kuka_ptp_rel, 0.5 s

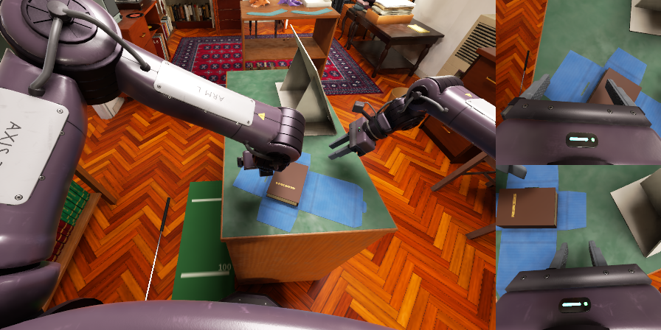R joints 84 49 -86 69 -69 25 -145, 608 -247 63, 12 56 -82, 98 -21 0, 40. L joints 114 2 -119 101 -69 -15 19, 527 -9 76, 56 11 -82, 19 -98 0, 110. Torso joints 641. Base. Camera 133 -11 548, 63 6 -78, 9 -100 -1

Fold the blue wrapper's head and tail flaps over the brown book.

R: PTP_REL {A1 0.00, A2 -0.04, A3 -0.03, A4 -0.08, A5 0.00, A6 0.04, A7 -0.04}
L: PTP_REL {A1 1.72, A2 8.71, A3 -2.25, A4 11.96, A5 13.17, A6 -6.53, A7 -18.88}
L: GRIP(30.2)
